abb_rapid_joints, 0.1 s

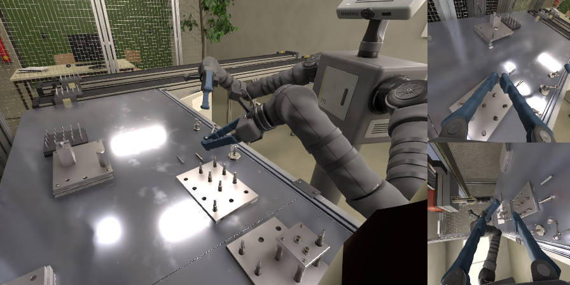R joints 53 35 -32 96 -91 74 18, 589 -49 215, 15 96 -22, 13 -24 -96, 63. L joints 49 48 -29 120 -148 89 1, 614 203 169, 71 -40 -57, -42 -90 11, 6. Camera 677 728 484, -13 -85 -51, -99 15 0
T_ROB_R: MoveAbsJ [53.2,34.9,-32.0,96.4,-91.4,73.8,18.5], vmax, fine, tool0;
T_ROB_R: g_MoveTo 62.6;
T_ROB_L: MoveAbsJ [49.3,48.2,-28.7,120.1,-148.1,89.0,1.4], vmax, fine, tool0;
T_ROB_L: g_MoveTo 6.1;

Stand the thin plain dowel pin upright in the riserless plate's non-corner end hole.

T_ROB_R: MoveAbsJ [53.2,35.0,-31.9,96.3,-91.2,74.0,18.1], vmax, fine, tool0;
T_ROB_L: MoveAbsJ [54.9,47.5,-35.2,120.1,-159.2,99.3,9.6], vmax, fine, tool0;
T_ROB_L: g_MoveTo 0.0;
